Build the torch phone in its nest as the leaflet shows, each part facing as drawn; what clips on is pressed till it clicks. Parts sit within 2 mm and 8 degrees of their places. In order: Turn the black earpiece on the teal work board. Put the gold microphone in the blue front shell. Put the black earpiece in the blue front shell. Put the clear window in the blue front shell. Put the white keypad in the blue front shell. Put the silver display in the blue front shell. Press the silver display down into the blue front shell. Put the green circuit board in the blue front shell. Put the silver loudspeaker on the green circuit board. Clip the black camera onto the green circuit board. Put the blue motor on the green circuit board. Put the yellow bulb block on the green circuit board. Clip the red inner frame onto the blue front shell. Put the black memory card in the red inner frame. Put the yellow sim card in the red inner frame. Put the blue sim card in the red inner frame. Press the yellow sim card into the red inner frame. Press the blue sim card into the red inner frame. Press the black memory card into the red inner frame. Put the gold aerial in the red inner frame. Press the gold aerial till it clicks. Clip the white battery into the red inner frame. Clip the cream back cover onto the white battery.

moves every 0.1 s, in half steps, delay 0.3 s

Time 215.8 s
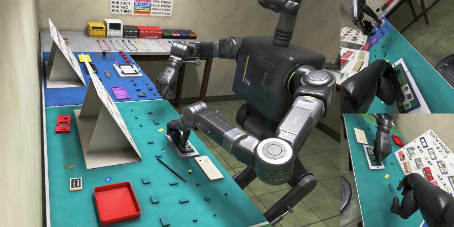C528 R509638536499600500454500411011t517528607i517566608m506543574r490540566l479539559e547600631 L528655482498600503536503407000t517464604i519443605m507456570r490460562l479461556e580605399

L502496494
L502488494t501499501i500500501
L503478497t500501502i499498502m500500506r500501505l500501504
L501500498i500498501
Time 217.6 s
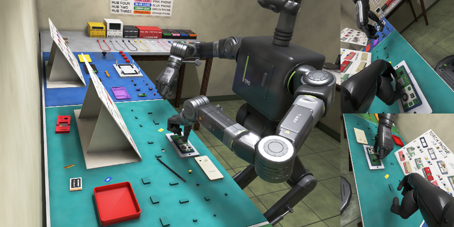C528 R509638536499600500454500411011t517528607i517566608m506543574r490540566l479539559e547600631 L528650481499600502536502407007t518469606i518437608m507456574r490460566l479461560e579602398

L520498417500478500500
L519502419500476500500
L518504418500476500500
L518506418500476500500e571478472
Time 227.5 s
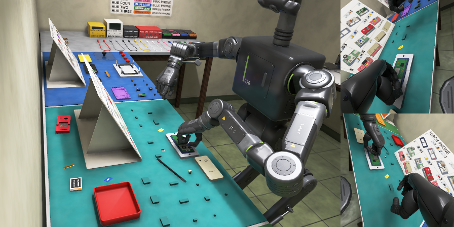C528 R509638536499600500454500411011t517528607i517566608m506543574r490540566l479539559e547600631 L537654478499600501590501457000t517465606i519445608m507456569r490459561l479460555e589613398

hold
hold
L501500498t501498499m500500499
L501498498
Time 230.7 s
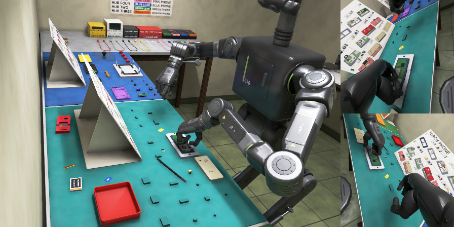C528 R509638536499600500454500411011t517528607i517566608m506543574r490540566l479539559e547600631 L537653478499600501590501457002t518466606i518440608m506456574r490460566l479461559e589613398

L509502493
L503504497
hold
hold
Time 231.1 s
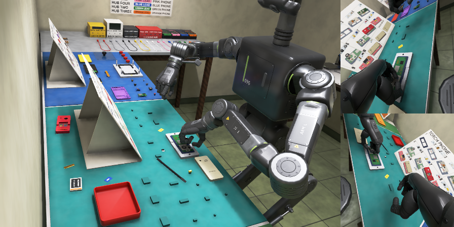C528 R509638536499600500454500411011t517528607i517566608m506543574r490540566l479539559e547600631 L540653477499600501590501457002t518466606i518440608m506456574r490460566l479461559e591613396

hold
L501500498
L501502498
L501506498
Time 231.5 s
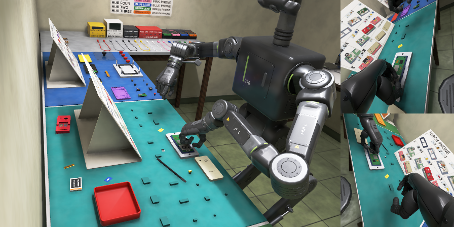C528 R509638536499600500454500411011t517528607i517566608m506543574r490540566l479539559e547600631 L540653477499600501590501457002t518466606i518440608m506456574r490460566l479461559e592613396

L501508498
hold
hold
hold
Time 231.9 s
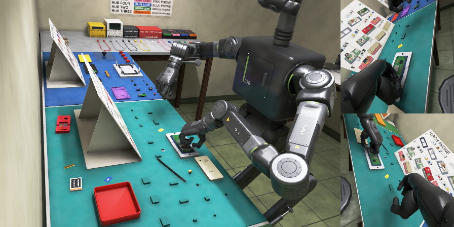C528 R509638536499600500454500411011t517528607i517566608m506543574r490540566l479539559e547600631 L540654477498600501590502457002t518466606i518441607m506456574r490460566l479461559e592613396

hold
Li499498502
hold
hold
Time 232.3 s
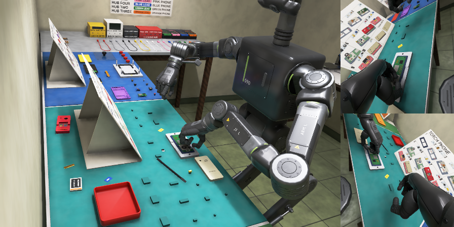C528 R509638536499600500454500411011t517528607i517566608m506543574r490540566l479539559e547600631 L540654477498600501590502457002t518466606i518441607m506456574r490460566l479461559e592613396

L501494498500500500500t499501500i499497501
L501488498i499497502
L501480498t500501500
L503478499t500501500i500500499
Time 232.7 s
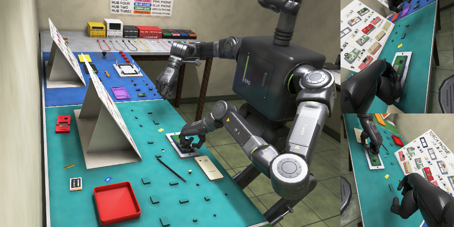C528 R509638536499600500454500411011t517528607i517566608m506543574r490540566l479539559e547600631 L540654477498600501590502457002t518466606i518440607m506456574r491460566l479461559e592613396

L500482500i500501499
L500490496500502500500
L499496476498514499500
L497500455498528499500
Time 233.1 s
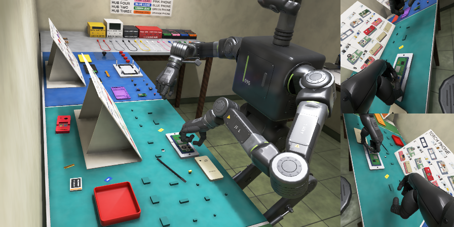C528 R509638536499600500454500411011t517528607i517566608m506543574r490540566l479539559e547600631 L540651477498600501590502457004t517467606i518438608m506456574r491460566l479461559e591612396

L497500442501536498500
L497500440503538499500
L497500442502538501500
L495502441500536500500
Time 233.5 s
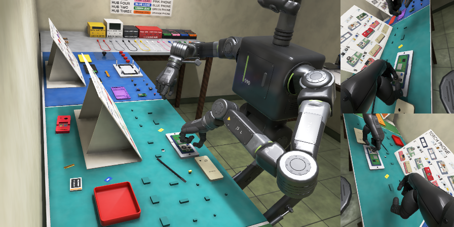C528 R509638536499600500454500411011t517528607i517566608m506543574r490540566l479539559e547600631 L539650471499600500584501446005t517467606i518439608m506456574r491460566l479461559e594608392

L495502441500536500500
L495500441500538500500
L497502442500538500500
L496504444500536500500
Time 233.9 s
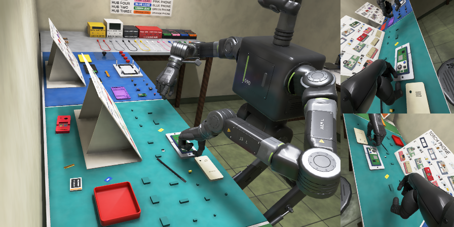C528 R509638536499600500454500411011t517528607i517566608m506543574r490540566l479539559e547600631 L538650460499600501570501428005t517467606i518439608m506456574r491460566l479461559e602600386

L499512441500534500500
L502520444500530500500
L506516461500520500500
hold
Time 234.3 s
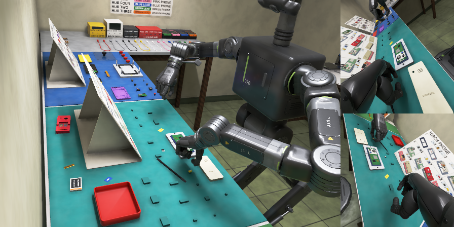C528 R509638536499600500454500411011t517528607i517566608m506543574r490540566l479539559e547600631 L536651448499600501549501413005t517467606i518439608m506456574r491460566l479461559e606596383

L501500498
L500500500500500500500
hold
hold
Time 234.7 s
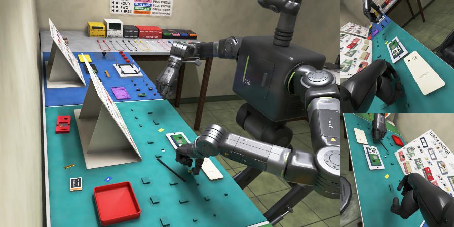C528 R509638536499600500454500411011t517528607i517566608m506543574r490540566l479539559e547600631 L536654440499600501536501407005t517467606i518439608m506456574r491460566l479461559e608596382

L498502499e496494500
L496504498
L496506498
L500506500
L501506498
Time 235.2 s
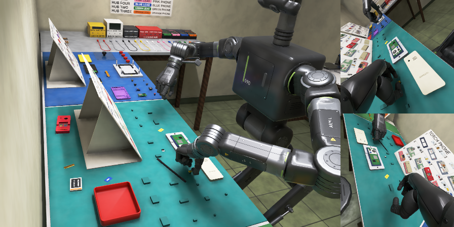C528 R509638536499600500454500411011t517528607i517566608m506543574r490540566l479539559e547600631 L536654440500600501536501407005t517467606i518439608m506456574r491460566l479461559e607596383

L501504498
hold
hold
L500500500
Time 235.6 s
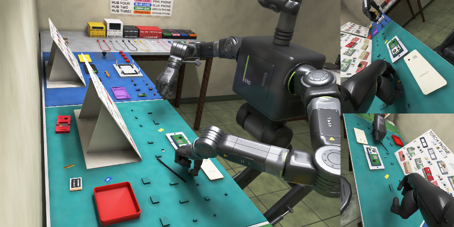C528 R509638536499600500454500411011t517528607i517566608m506543574r490540566l479539559e547600631 L535655440499600501536501407005t517467606i518439608m506456574r491460566l479461559e607596383

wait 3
Lt500495500i501505500
hold
Li501505500
Li500505500
Li500505500
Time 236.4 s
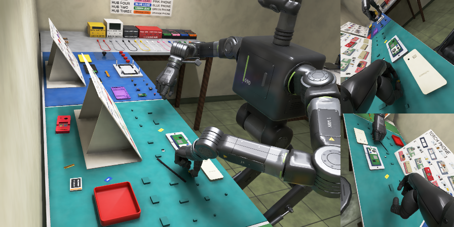C528 R509638536499600500454500411011t517528607i517566608m506543574r490540566l479539559e547600631 L535656440499600501536501407004t517467606i518439608m506456574r491460566l479461559e607596383

Lt500499500i500505500
Lt500502500i500501499
Lt501500499i501502498m500500498r499500498l500500498
Lt501499498m500500497r500500497
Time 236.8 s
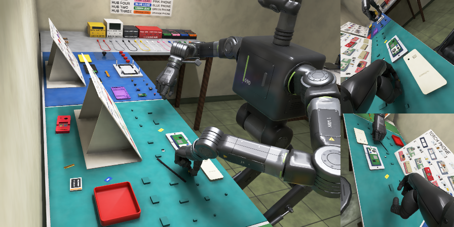C528 R509638536499600500454500411011t517528607i517566608m506543574r490540566l479539559e547600631 L535656440499600501536501407000t517462606i519445608m506456574r491460566l479461559e607596383

Lt501497499i501504499m500500497l500500497
Lt500497499i500503499m500500497r500500497
Ll500499498
Lm500500498r500499498
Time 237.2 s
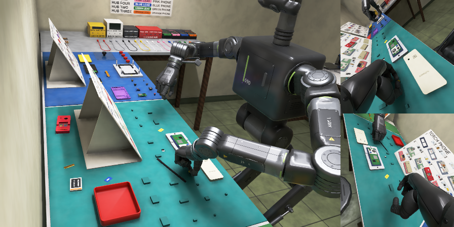C528 R509638536499600500454500411011t517528607i517566608m506543574r490540566l479539559e547600631 L535656440499600501536501407000t518464606i519447608m506456573r490460565l479461558e607596383

hold
L501496498r500499499
L501492498
L500488500
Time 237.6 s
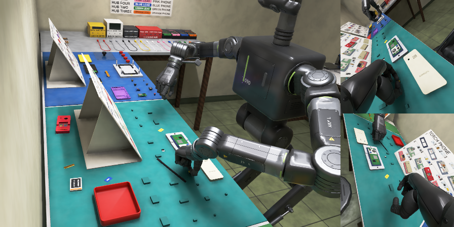C528 R509638536499600500454500411011t517528607i517566608m506543574r490540566l479539559e547600631 L536656440499600501536501407000t517464607i519447608m506456569r490460562l479460556e607596383

L500486500
L502484501
L502482501
L501486507
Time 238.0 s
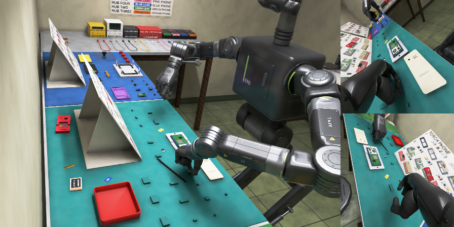C528 R509638536499600500454500411011t517528607i517566608m506543574r490540566l479539559e547600631 L536655440499600501536501407000t517464607i519447608m506456569r490459561l479460555e607595383

L498490514
L498492525
L498492534
L498494545
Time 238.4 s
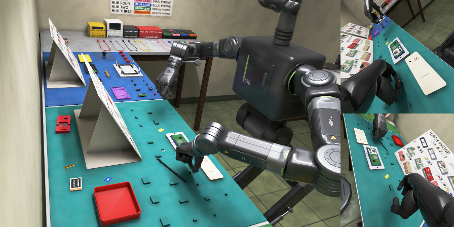C528 R509638536499600500454500411011t517528607i517566608m506543574r490540566l479539559e547600631 L536652440499600501536501407000t517464607i519447608m506456569r490459561l479460555e607594382

L499498554502502501500
L499500558
L500500556
L501500555e464504513
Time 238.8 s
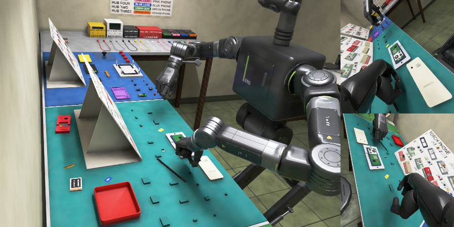C528 R509638536499600500454500411011t517528607i517566608m506543574r490540566l479539559e547600631 L535651445500600501536501407000t517464607i519447608m506456569r490459561l479460555e604595384

L501500555
L499502548
L499504539
L499506528
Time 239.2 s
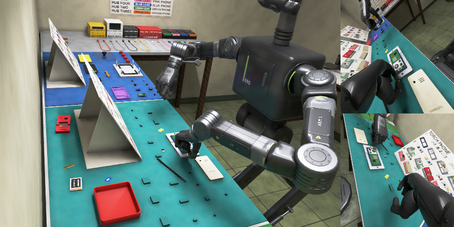C528 R509638536499600500454500411011t517528607i517566608m506543574r490540566l479539559e547600631 L535651457499600502536502407000t517464607i519447608m506456569r490459561l479460555e597597386

L499504522
hold
L501500503
hold
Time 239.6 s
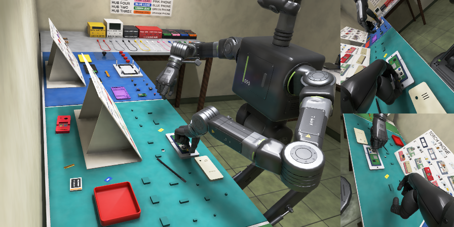C528 R509638536499600500454500411011t517528607i517566608m506543574r490540566l479539559e547600631 L535652466499600502536502407000t517464607i519447608m506456569r490459561l479460555e591599389

hold
L503500499503500503500
L502500501505498509500
L502500501506498511500
L503500499506500511500
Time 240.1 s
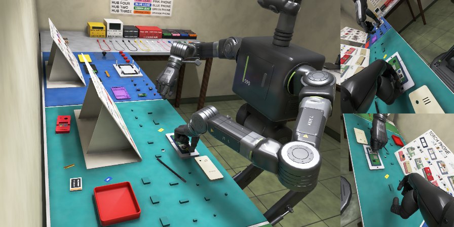C528 R509638536499600500454500411011t517528607i517566608m506543574r490540566l479539559e547600631 L535652468499600502536502407000t517464607i519447608m506456569r490459561l479460555e591599390

L503500499506500511500
L504500502506500511500
L502500501
hold
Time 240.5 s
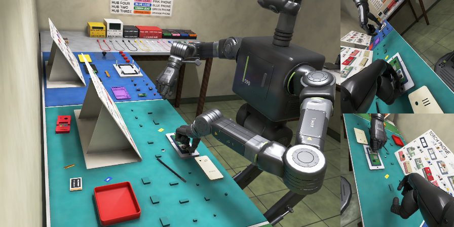C528 R509638536499600500454500411011t517528607i517566608m506543574r490540566l479539559e547600631 L535653469492599506536508407000t517464607i519447608m506456569r490459561l479460555e594601389

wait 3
L501500498
L499500497
hold
L499500497
hold
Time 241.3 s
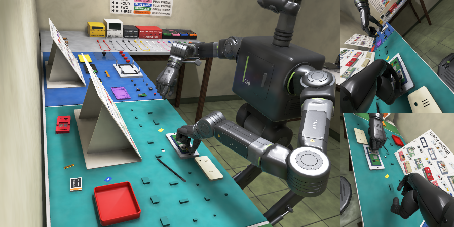C528 R509638536499600500454500411011t517528607i517566608m506543574r490540566l479539559e547600631 L535653469488599508535512407000t517464607i519447608m506456569r490459561l479460555e596602388

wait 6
L503500499
hold
L503502499
hold
hold
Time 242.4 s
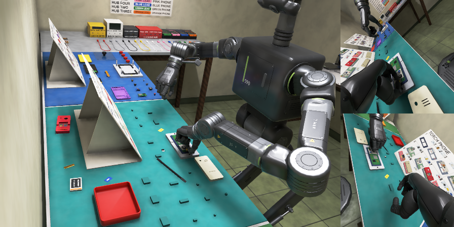C528 R509638536499600500454500411011t517528607i517566608m506543574r490540566l479539559e547600631 L534654469488599508535512407000t517464607i519447608m506456569r490459561l479460555e596602388

L503500499
L503502499
hold
hold
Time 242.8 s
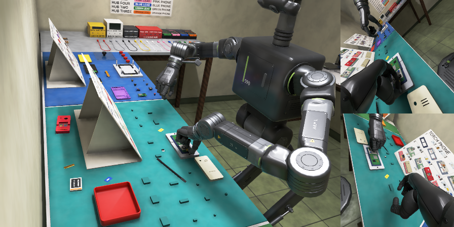C528 R509638536499600500454500411011t517528607i517566608m506543574r490540566l479539559e547600631 L535654469488599508535512407000t517464607i519447608m506456568r490459561l479460555e597602388

hold
hold
hold
hold
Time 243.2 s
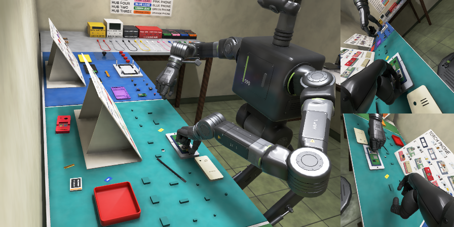C528 R509638536499600500454500411011t517528607i517566608m506543574r490540566l479539559e547600631 L535654469488599508535512407000t517464606i519447608m506456568r490459561l479460555e597602388

L503500499
hold
hold
hold
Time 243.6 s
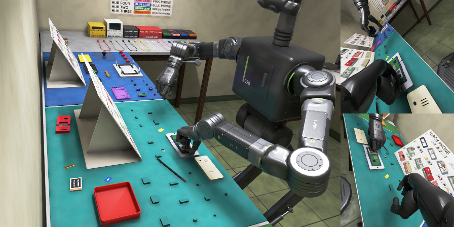C528 R509638536499600500454500411011t517528607i517566608m506543574r490540566l479539559e547600631 L535654469488599508535512407000t517464606i519447608m506456568r490459561l479460555e597602388

hold
hold
hold
L500502500
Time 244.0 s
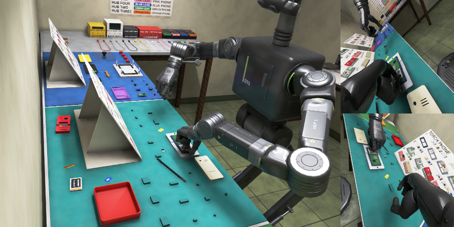C528 R509638536499600500454500411011t517528607i517566608m506543574r490540566l479539559e547600631 L535654469488599508535512407000t517464606i519447608m506456568r490459561l479460555e597602388

hold
L501502498
L501504498
hold
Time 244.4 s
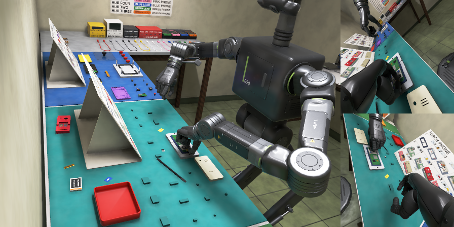C528 R509638536499600500454500411011t517528607i517566608m506543574r490540566l479539559e547600631 L535654469488599508535512407000t517464606i519447608m506456568r490459561l479460555e597602388

hold
hold
hold
hold
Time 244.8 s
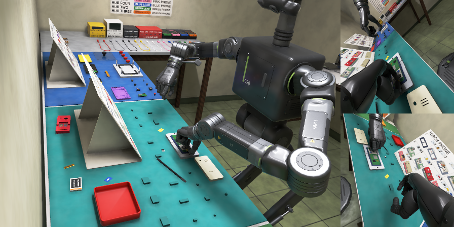C528 R509638536499600500454500411011t517528607i517566608m506543574r490540566l479539559e547600631 L535654469488599508535512407000t517464606i519447608m506456568r490459561l479460555e597602388

L501500498t500499500i500502499
Lt500499500i500501500
Lt500501500i500499500
Lt500502500i500498500
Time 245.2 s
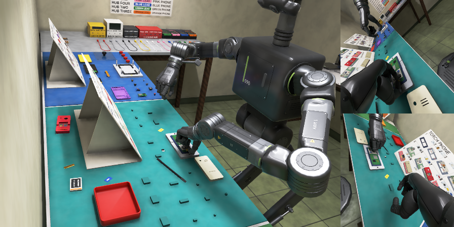C528 R509638536499600500454500411011t517528607i517566608m506543574r490540566l479539559e547600631 L535654469488599508535512407000t517464606i519447608m506456568r490459561l479460555e597602388

L501496498
L501492498t500501500
L500488500t500499500
L500486500t500498500i499497500m500500502r500501502l500501502
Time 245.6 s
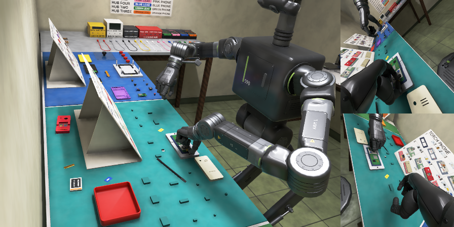C528 R509638536499600500454500411011t517528607i517566608m506543574r490540566l479539559e547600631 L535654469488599508535512407000t517464606i519447608m506456568r490459561l479460555e597602388

Lm500500504r500501503l500501503
Lm500500505r500501504l500501503
L501498498r500500503l500500502
hold
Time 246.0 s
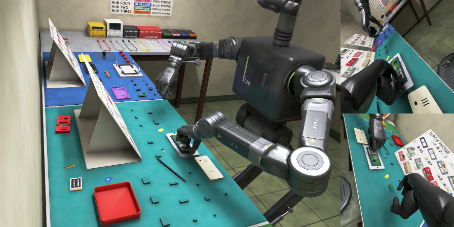C528 R509638536499600500454500411011t517528607i517566608m506543574r490540566l479539559e547600631 L535653469488599508535512407000t517465606i519445608m506456569r490459561l479460556e597601388

Li500501500m500500501r500500501l500500501
L502500501500492500500t500503500i499497500
L501500503499478497500
L502498505501468494500i500497500
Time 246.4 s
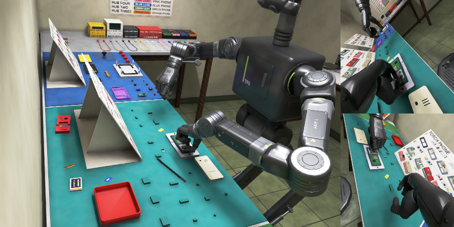C528 R509638536499600500454500411011t517528607i517566608m506543574r490540566l479539559e547600631 L535652469488599508535512407000t517464606i518442608m506457574r490460565l479461559e597601388

L501498507501464494500
L502498510500464496500
L501498509498464495500
L501498507499464493500
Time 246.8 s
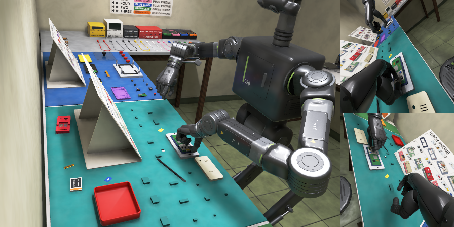C528 R509638536499600500454500411011t517528607i517566608m506543574r490540566l479539559e547600631 L536652470490599506550511414003t517466606i518439608m506457574r490460566l479461559e597602388

L502500505501464494500
L502500505500464496500
L500498504500464496500
L501496507498464495500
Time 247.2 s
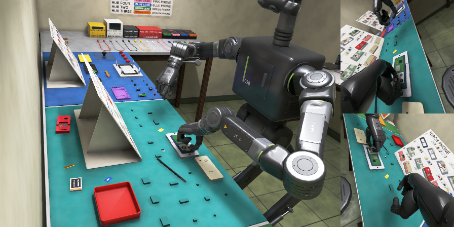C528 R509638536499600500454500411011t517528607i517566608m506543574r490540566l479539559e547600631 L537652472493600503570507429003t517466606i518439608m506457574r490460566l479461559e596606390

L501498507499464493500
L501498507500464496500
L500500504499464497500e479520524
L500500504499464497500e478520525
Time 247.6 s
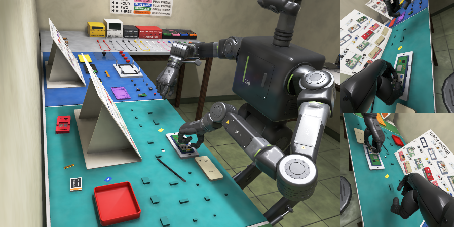C528 R509638536499600500454500411011t517528607i517566608m506543574r490540566l479539559e547600631 L537652474496600501586504449003t517466606i518439608m506457574r490460566l479461559e595611393

L499500506500464500500e479522528
L499500506500464500500
L500502504500464500500
L500500504500464500500
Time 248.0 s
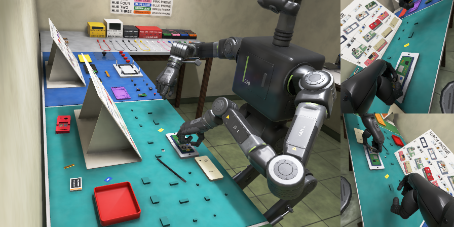C528 R509638536499600500454500411011t517528607i517566608m506543574r490540566l479539559e547600631 L538652476498600500596502472003t517466606i518439608m506457574r490460566l479461559e591616398

L500500504500464500500
L500502504498464499500
L498502504498464499500
L500502504500462500500
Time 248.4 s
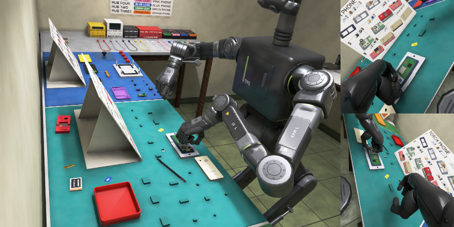C528 R509638536499600500454500411011t517528607i517566608m506543574r490540566l479539559e547600631 L538652478498600500600502497003t517466606i518439608m506457574r490460566l479461559e587621405

L500500504500462500500
L500500504500472500500e480512533
L499498502498486499500e487502516
Le494498504
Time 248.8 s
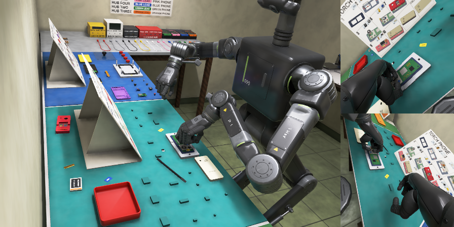C528 R509638536499600500454500411011t517528607i517566608m506543574r490540566l479539559e547600631 L537652480498600500598502520003t517466606i518439608m506457574r490460566l479461559e584626413

hold
hold
L501500498
hold
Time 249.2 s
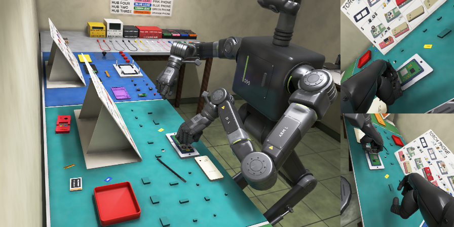C528 R509638536499600500454500411011t517528607i517566608m506543574r490540566l479539559e547600631 L537652481498600499595502532003t517466606i518439608m506457574r490460566l479461559e581628417

hold
L502502496
L502504496
L502506496
L501506498
L501504498
hold
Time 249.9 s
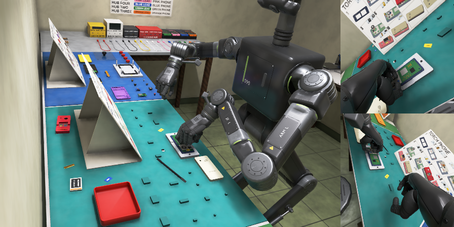C528 R509638536499600500454500411011t517528607i517566608m506543574r490540566l479539559e547600631 L537653481498600499595502532003t517466606i518439608m506457574r490460566l479461559e582628417

hold
hold
L499498497
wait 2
L499500497
